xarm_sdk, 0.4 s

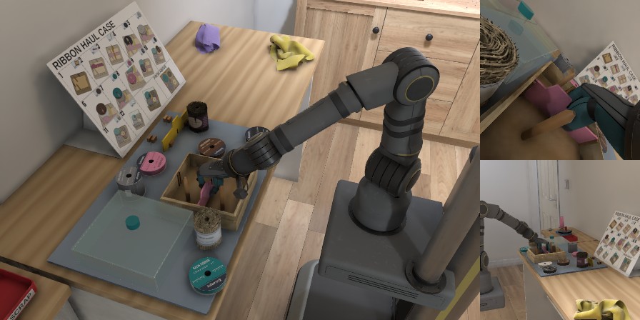R 467 160 32, 14 -5 -99, 99 -8 15, 0, tips 12 33 104, 19 42 105, 4 44 105. Base. Camera 180 770 749, 24 -70 -67, -95 -32 0
arm.set_servo_cartesian([467.0, 159.7, 32.3, 171.6, 1.9, 85.1])
arm.set_gripper_position(0)
arm.move_thumb(11.8, 32.7, 103.8)
arm.move_index(19.1, 42.3, 105.3)
arm.move_middle(4.2, 44.2, 105.4)
base.move(0.0, 0.0, 0.0)

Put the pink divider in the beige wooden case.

arm.set_servo_cartesian([466.8, 159.5, 28.7, 171.6, 1.8, 85.0])
arm.move_thumb(13.7, 43.8, 99.8)
arm.move_index(18.1, 35.3, 102.3)
arm.move_middle(4.1, 38.2, 102.4)
base.move(0.0, -0.2, 0.0)
